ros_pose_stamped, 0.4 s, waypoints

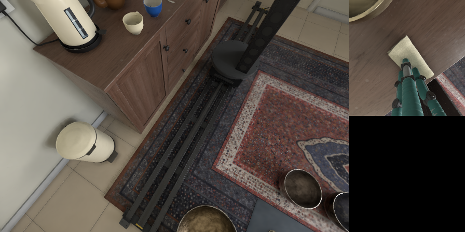R 461 -158 827, 0 -1 -100, -1 -100 1, 25. Base. Camera -26 1148 1297, 19 -32 -93, -86 -52 0
pose: {position: {x: 0.4607, y: -0.1576, z: 0.8267}, orientation: {x: 1.000, y: -0.007, z: 0.000, w: 0.004}}
gripper: {position: 0.0246}
base: {forward: 0.0000, left: 0.0000, turn_left: 0.000}

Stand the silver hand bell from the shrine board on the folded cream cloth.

pose: {position: {x: 0.4597, y: -0.1517, z: 0.8357}, orientation: {x: 1.000, y: -0.007, z: 0.000, w: 0.004}}
